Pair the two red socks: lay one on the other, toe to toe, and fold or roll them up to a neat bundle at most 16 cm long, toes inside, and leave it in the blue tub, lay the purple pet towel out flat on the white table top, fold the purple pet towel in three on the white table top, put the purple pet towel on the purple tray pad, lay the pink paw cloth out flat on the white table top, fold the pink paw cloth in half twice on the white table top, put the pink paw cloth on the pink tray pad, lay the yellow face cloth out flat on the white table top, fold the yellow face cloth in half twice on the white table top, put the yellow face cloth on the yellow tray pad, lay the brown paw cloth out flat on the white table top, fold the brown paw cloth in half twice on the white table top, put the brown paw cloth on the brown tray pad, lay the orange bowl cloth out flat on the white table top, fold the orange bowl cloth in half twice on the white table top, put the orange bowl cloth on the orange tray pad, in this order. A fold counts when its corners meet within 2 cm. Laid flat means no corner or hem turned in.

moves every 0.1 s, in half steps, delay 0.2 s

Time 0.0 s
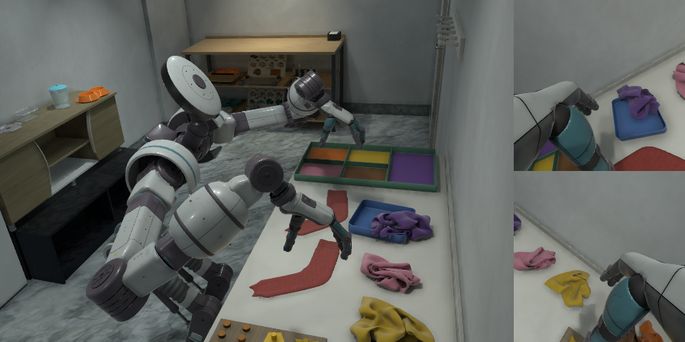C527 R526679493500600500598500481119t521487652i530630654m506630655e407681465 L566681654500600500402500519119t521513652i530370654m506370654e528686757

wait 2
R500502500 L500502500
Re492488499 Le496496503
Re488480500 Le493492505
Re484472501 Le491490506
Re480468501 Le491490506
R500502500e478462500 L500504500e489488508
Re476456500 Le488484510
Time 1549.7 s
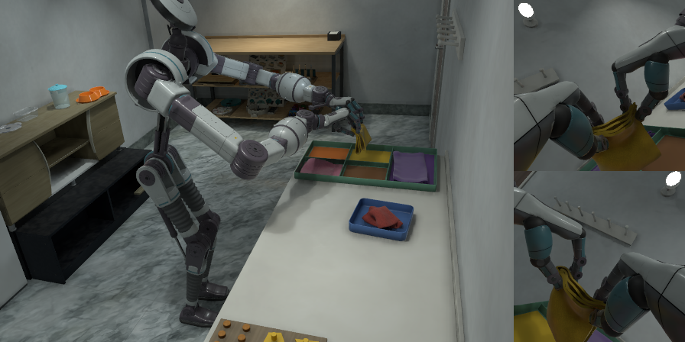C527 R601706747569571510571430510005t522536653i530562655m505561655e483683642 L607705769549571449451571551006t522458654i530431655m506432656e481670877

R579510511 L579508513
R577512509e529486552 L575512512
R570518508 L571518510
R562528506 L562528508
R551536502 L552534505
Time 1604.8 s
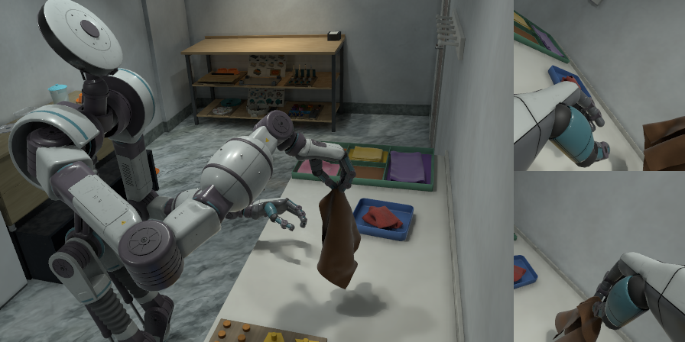C527 R545659535524597500597476498000t523553650i529573654m506571653e438645448 L518718580560521423421500438030t521467653i530417655m506416654e367738657

R500500500498520500500 L503494483500494500500t500501500e506504477
R500500500500520500500 L503494483500494500500t500500501m500501500e506504479
R500498502500520500500 L503494483500494500500e507502481
R500500502498520500500 L503494483500494500500e509502480
R500500502498520500500 L505494483500494500500e509502480
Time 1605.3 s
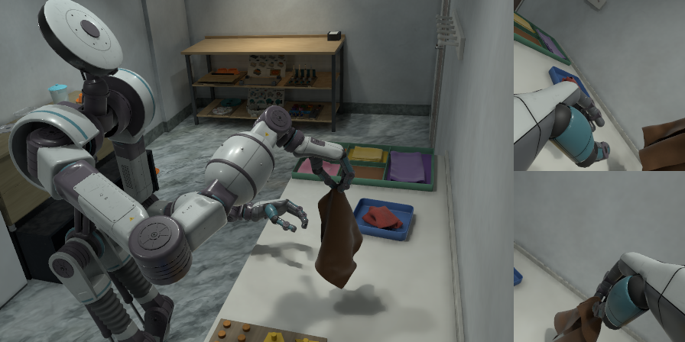C527 R545658535524597496595476480000t523553650i529573654m506571653e442645453 L520716576565521427425500434030t521467653i530417655m506417654e368738651

R500498502498520500500 L505494483500494500500t500500499e511504482
R500496500500520500500 L505494483500494500500e511502482
R500498500500520500500 L503496483500494500500e509502484
R500498502498520500500 L503492483500494500500e511502484
R500500502498520500500 L501494484500494500500e512502486
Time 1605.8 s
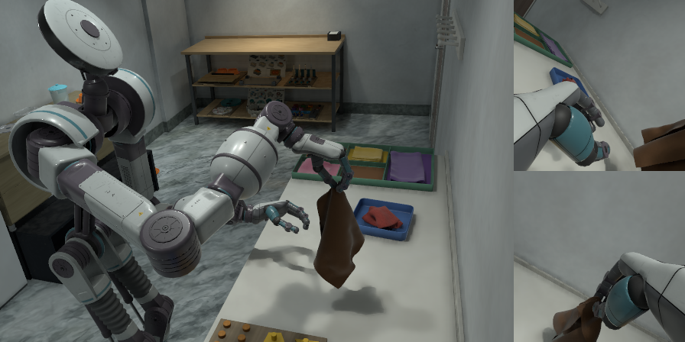C527 R545658535522597492590476464000t523553650i529573654m506571653e447644458 L521715572569521430429500430030t521467653i530417655m506417654e371739646

R500500502498520500500 L503494481500494500500e514502485
R500498502498522500500 L505492483500494500500e516500487
R500500502500522500500 L505494483500494500500i500501500e516500487
R500498502500520500500 L503496483500494500500t500497500i500502500m500501500e516500489
R500498500498520500500 L503496483500494500500t500500501i500501500m500501500e516502489
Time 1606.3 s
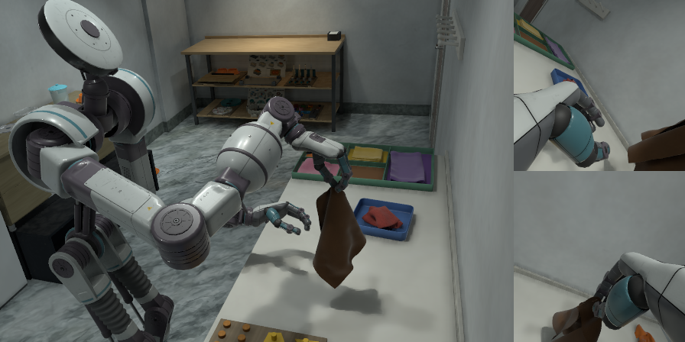C527 R545658536520597487582476447000t523553650i529573654m506570653e452644465 L522713567572521434433500426030t521467653i530417655m506417654e374739642

R500498502498520500500 L503492483500494500500t500497500i500502500e519500491
R502498502500520500500 L503492483500494500500t500501500i500499500m500499500e519500491
R502498500500520500500t503520491i501482493e516488522 L505494483500494500500m500499500e521500490
R500500502498520500500e516452511 L505496481500494500500i500499500e521500490
R500498502498520500500e516414501 L505494483500494500500e521500492
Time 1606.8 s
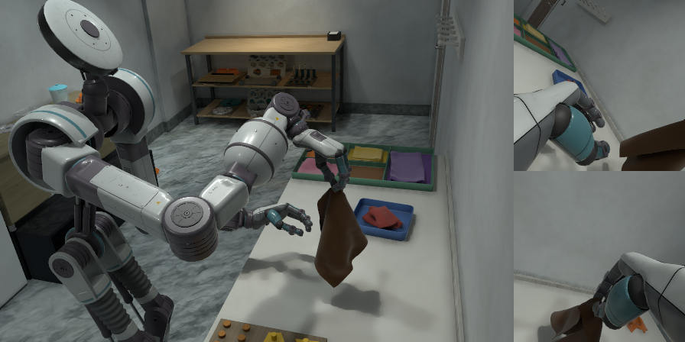C527 R545657536518597484571476433000t522554650i529573654m506567652e456643471 L523711563576520438437500422027t522465653i530418655m506418654e379740640

R500496500500520500500t502520491m500497499e514402502 L503494483e521498492
R500498500500518502500i498481493m500497499e511414506 L502494486500496500500e521500494
R500496500500516502500e510426510 L502492486500494500500e524498496
R500496500500514500500t502521491e508444513 L502496487e525498502
R502498500500510500500m500497499e506464511 L503498491500498500500e523498506
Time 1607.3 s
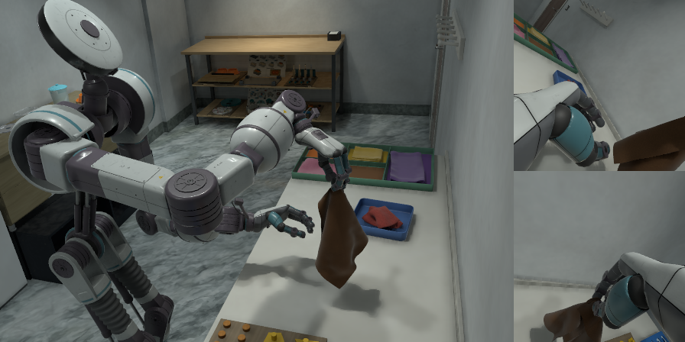C527 R545657536515597480558475422000t523554650i530572654m506566651e459622472 L524710559579520442441500419029t521467653i530417655m506417654e384739638

R500500502500506502500 L501500496
R500498500i500480492
Rt503522490m501496498
hold
R500500500
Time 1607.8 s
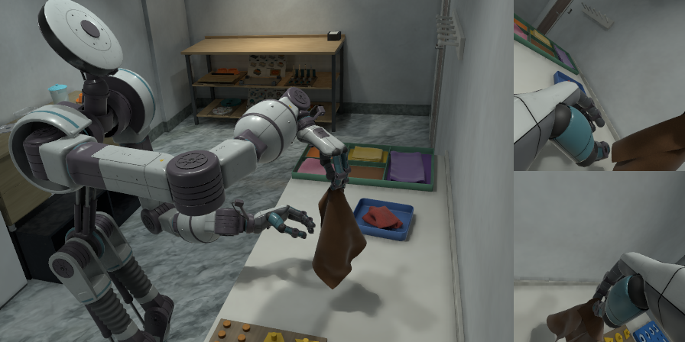C527 R545657536513597479553475419000t522554650i529572654m506565651e460617474 L524710557580520444442500418029t521467653i530417655m506417654e387739639

hold
hold
hold
hold
hold
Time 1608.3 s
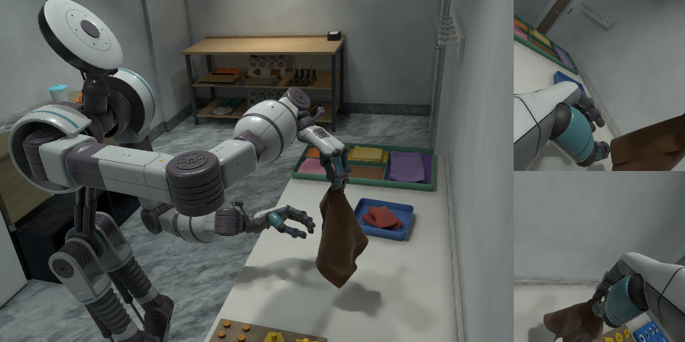C527 R545657536513597479553476419000t523554650i530572654m506566651e460618474 L524709557580520443442500418029t521467653i530417655m506417654e387739639

hold
hold
hold
hold
hold
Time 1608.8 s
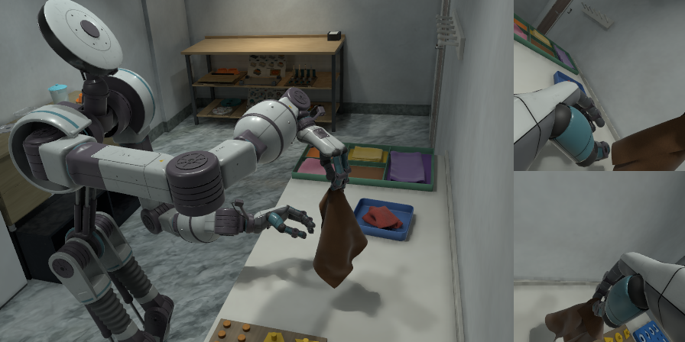C527 R545657536513597479553476419000t523554650i530572654m506566651e460618474 L524710557580520443442500418029t521467653i530417655m506417654e387739639

hold
hold
hold
hold
hold
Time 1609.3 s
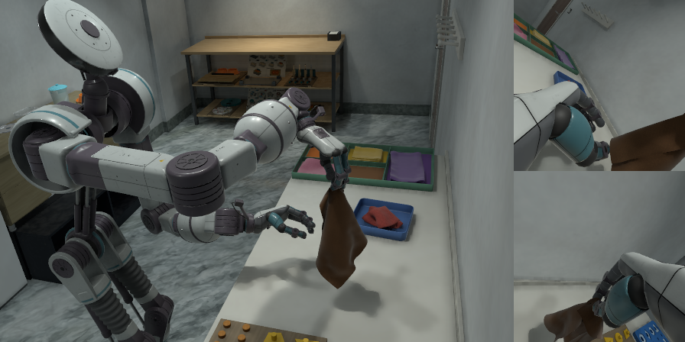C527 R545657536513597479553476419000t523554650i530572654m506566651e460618474 L524709557580520443442500418029t521467653i530417655m506417654e387739639

hold
hold
hold
hold
hold
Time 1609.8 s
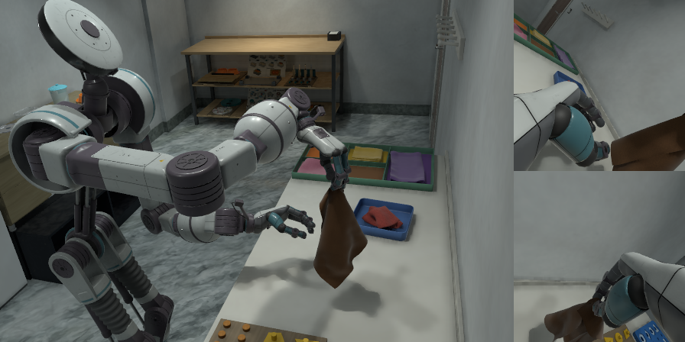C527 R545657536513597479553476419000t523554650i530572654m506566651e460618474 L524709557580520443442500418029t521467653i530417655m506417654e387739639

hold
hold
hold
hold
hold
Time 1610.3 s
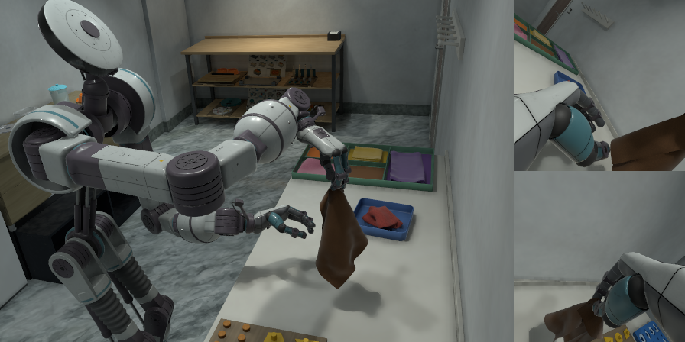C527 R545657536513597479553476419000t523554650i530572654m506566651e460618474 L524709557580520443442500418029t521467653i530417655m506417654e387739639

hold
hold
hold
hold
hold
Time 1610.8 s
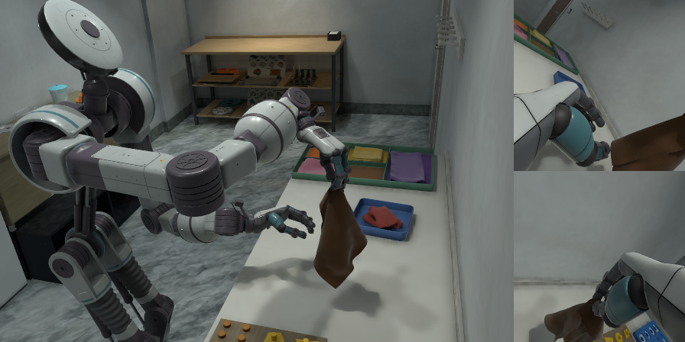C527 R545657536513597479553476419000t523554650i530572654m506566651e460618474 L524709557580520443442500418029t521467653i530417655m506417654e387739639

hold
hold
hold
hold
hold
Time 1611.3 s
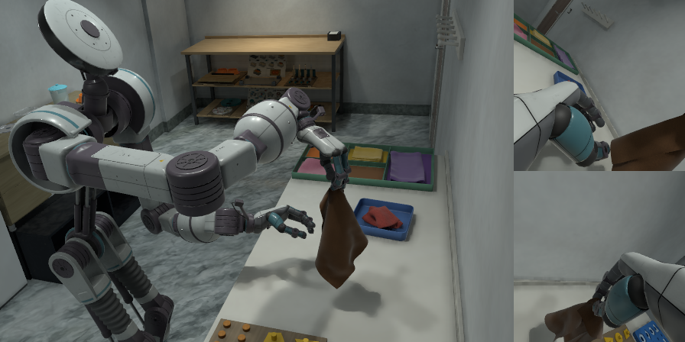C527 R545657536513597479553476419000t523555650i530572654m506566651e460618474 L524709557580520443442500418029t521467653i530417655m506417654e387739639

hold
hold
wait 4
R500498500500494500500e495484493 L500502502e510498512
R500498500500490500500e489472486 L499502504e519496525
R498494498502484500500e484462478 L499502506500502500500e522496535
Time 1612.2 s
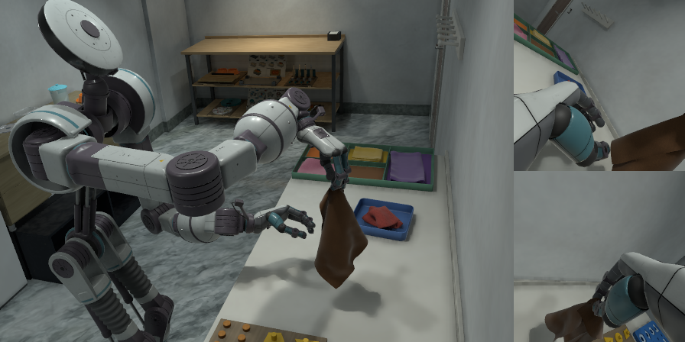C527 R545657536513597479554476420000t523555650i530572654m506565651e460617473 L524710557580520443442500418029t521467653i530417655m506417654e388739640

R498494500502480500500e481456475 L497504507500504500500e519496539
R498494498500476500500e479454471 L497504509500504500500e519494541
R498494498500474500500 L497504509498504500500e519492541
R498494500502472502500 L497504509498504498500e517492542
R500496498502472502500 L498506511500504498500e517492542
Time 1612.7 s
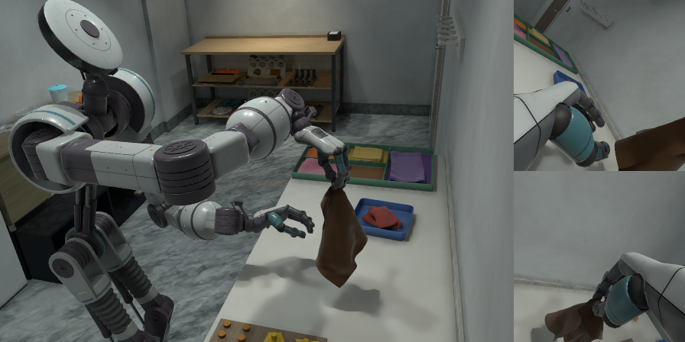C527 R545656536517597482568475431000t523555650i530573654m506566651e455606467 L524710559579520441440500420029t521467653i530417655m506417654e393737649

R500494498502474502500 L497504509500506500500
R500494498502474500500 L497504509500506500500
R500494498502474500500e474496468 L497502509
R500494498502474500500 L495504509500504498500t500501500i500499500
R500492498502472500500 L497504507498504498500
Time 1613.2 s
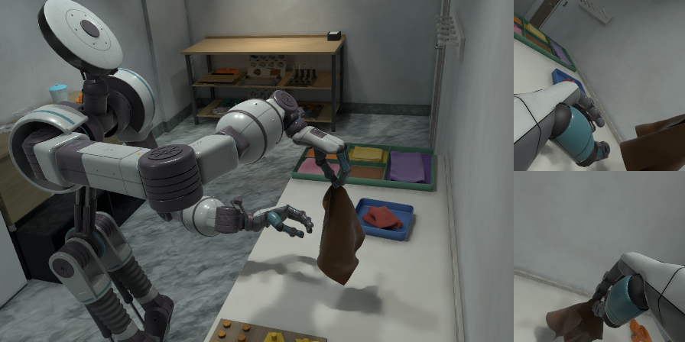C527 R545655536519597487582477447000t523555650i530573654m506565651e451606460 L523712562576519438437500422029t521467653i530417655m506417654e395736656

R500496498500472502500 L497508509498504500500
R500496498500474502500 L497506509500504500500
R500494498502474500500 L498504511500506498500m500499500
R500496500502474500500e475500472 L499504508
R500494498502474500500 L499504508498504498500
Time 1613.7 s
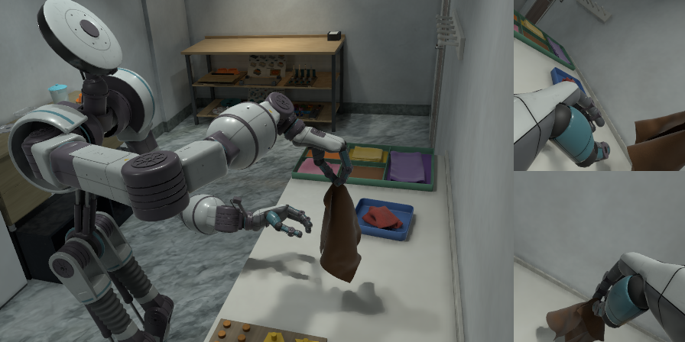C527 R545653536521597492593478471000t523555650i530572654m506565651e443607451 L522713564574517435434500425030t521467653i530417655m506417654e394735662

R500494498502472502500 L499504506498504498500
R499494496502472502500 L499504508500504500500t500501500
R500496498502474502500 L501504508500504500500
R500496498502474500500 L501506508498504498500
R502494498502474500500 L499506506498504498500
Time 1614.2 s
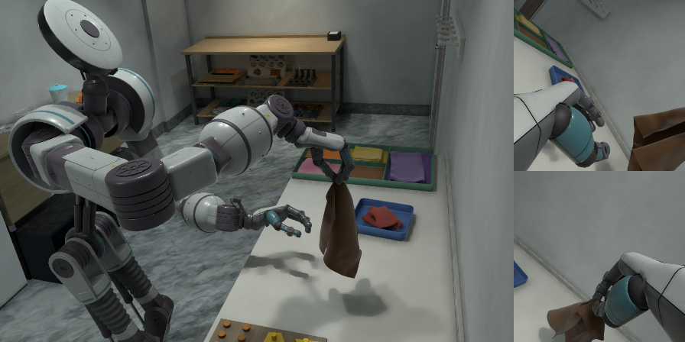C527 R545652535521598498598479494000t523555650i530572654m506565651e437607445 L522714566572516432431500427031t521468653i530417655m506416654e393734667

R502494498502474500500e481498483 L499506506500504500500i500499500e506494521
R500494498500472502500 L501504506500504500500
R500496498500474502500 L503504506500504498500
R502498498502484500500
L500502502500502500500
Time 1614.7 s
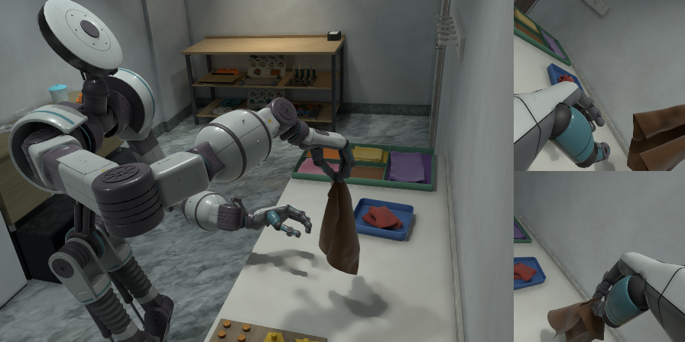C527 R545651536520598503596479518000t523555650i530572654m506565651e433607441 L522715567569515429429500430032t521468653i530416655m506416654e394733671

hold
hold
hold
hold
R500498500500490500500 L500502502500502500500
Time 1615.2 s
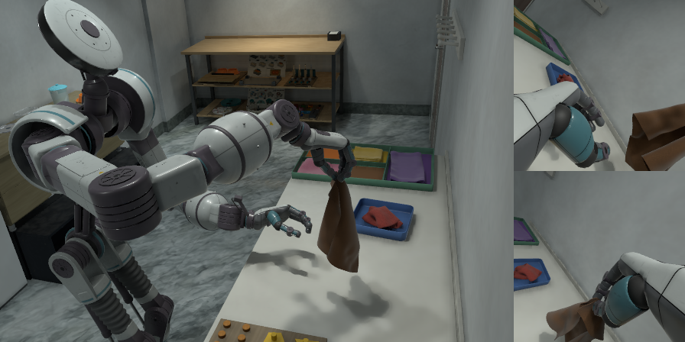C527 R545651535521598504596479520000t523555650i530572654m506565651e432608440 L522715567569515429428500431032t521468653i530416655m506416654e394733672

R500496500498478502500 L501504504
R500494498498474502500 L501506504498504498500
R500494498500474500500 L501506504498504498500
R500496498502474500500 L501506506498504498500
R502496498500472502500e495500497 L501504506500504500500m500499500
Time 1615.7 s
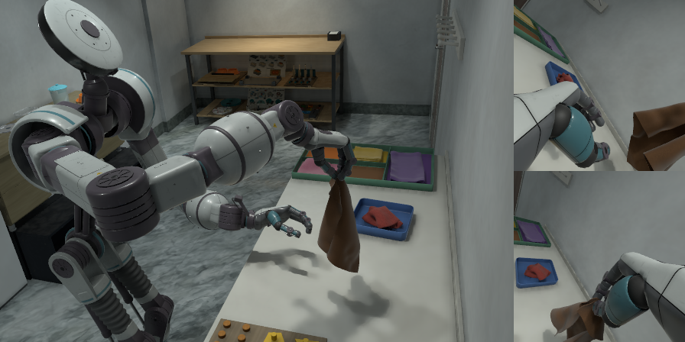C527 R545649536519598507591480536000t523555650i530572654m506565651e431608439 L522716568567514427426500432032t521468653i530416655m506416654e394732674

R502496498500472502500 L501504506500504500500
R502494500500474500500 L501504506500506498500
R500498500500474502500 L501508506
R500496500500474502500 L501504504498504498500
R500496500500474500500 L501504504498504500500
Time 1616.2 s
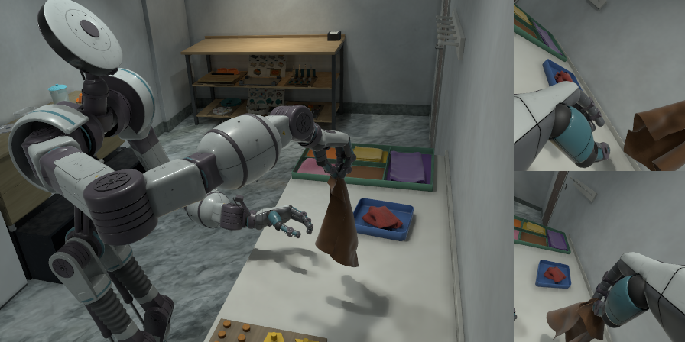C527 R545648535516598511580480557000t523555650i530572654m506565651e431610439 L522718569564513424424500435032t521468653i530416655m506415654e394731677

R502496498500474500500 L501506504498504500500e488502502
R502496500500472502500 L503504504500504498500e483506493
R502494500500472502500 L503506504500504498500t500501500e483506493
R502496500500474502500 L503504506498504498500
R502496500500474502500 L501506506498504500500
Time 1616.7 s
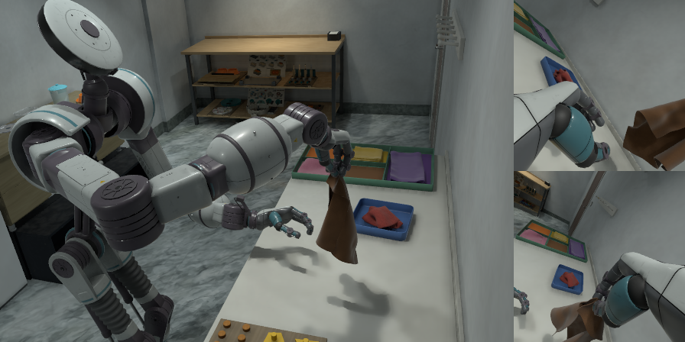C527 R545647535513598514563481575000t523555650i530572654m506565651e433614441 L523719570561511422421500438032t521468653i530416655m506415654e391731677

R500496500498474500500e517508515 L501506506500504500500e490500502
R500494500498474500500 L501506504500504498500
R500496500498474502500 L501506504500504498500e482506491
R502498500500474502500 L501506504498504498500e485506493
R502496500500474502500 L503504504498504498500e491502497
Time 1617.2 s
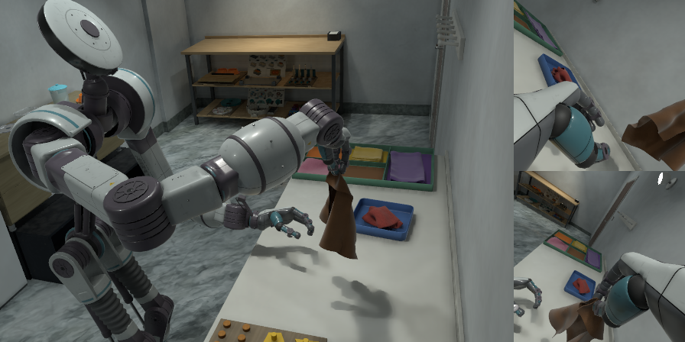C527 R545646535509598516543482588000t523555650i530572654m506566651e438617445 L523720571558510419419500441033t521469653i530416655m506415654e388732677

R502494500498478502500 L503504504500504500500
R502498500498482502500 L501504504500504500500
R500500502500486500500
hold
L500500500
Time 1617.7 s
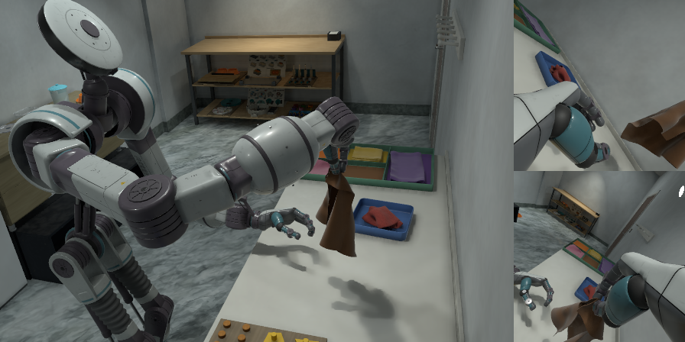C527 R545645536505598517526482595000t523555650i530572654m506566651e443619450 L523721572556509418417500444033t521469653i530416655m506415654e388731678

hold
hold
hold
hold
hold
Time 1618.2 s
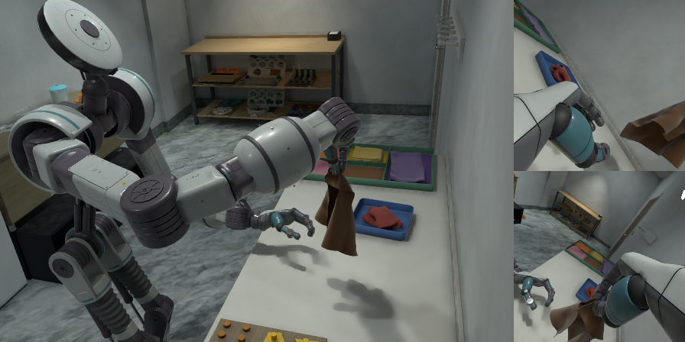C527 R545645535505598517526482595000t523555650i530572654m506566651e443619450 L523721572556509418417500444033t521469653i530416655m506415654e388731678

R502500500
hold
hold
hold
hold
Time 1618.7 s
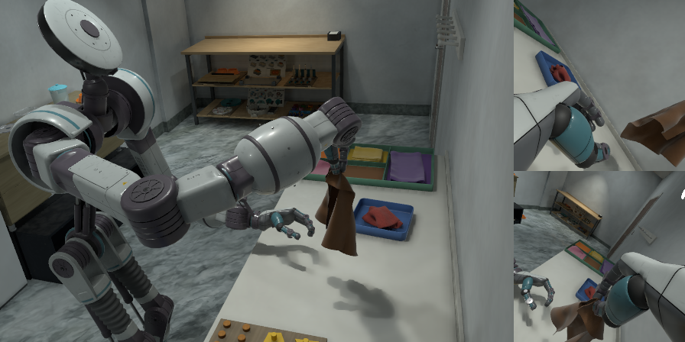C527 R546645535505598517526482595000t523555650i530572654m506566651e443619450 L523721572556509418417500444033t521469653i530416655m506415654e388731678

hold
hold
hold
hold
hold
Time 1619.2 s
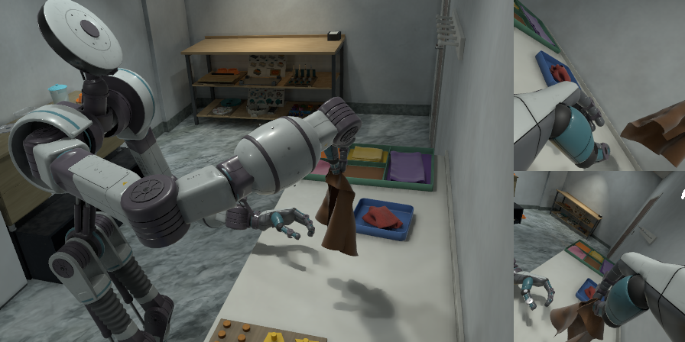C527 R546645535505598517526482595000t523555650i530572654m506566651e443619450 L523721572556509418417500444033t521469653i530416655m506415654e388731678

hold
hold
hold
hold
hold
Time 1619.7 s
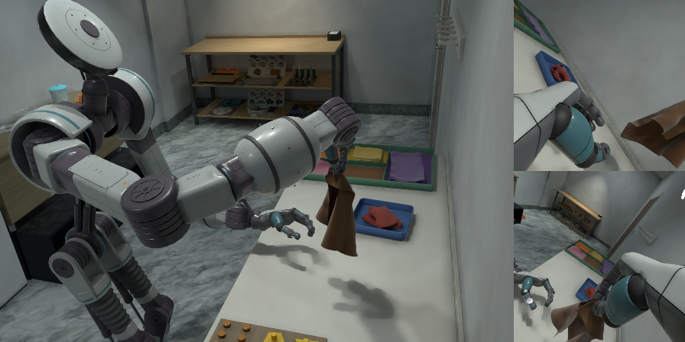C527 R546645535505598517526482595000t523555650i530572654m506566651e443619450 L523721572556509418417500444033t521469653i530416655m506415654e388731678

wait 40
R500488500 L504494499498502498500
R498476500 L508486499495504497500
R498462500e503474504 L514478498493506497500e501506484
R500456500 L516474497491506497500
R500450500 L520470497489506496500
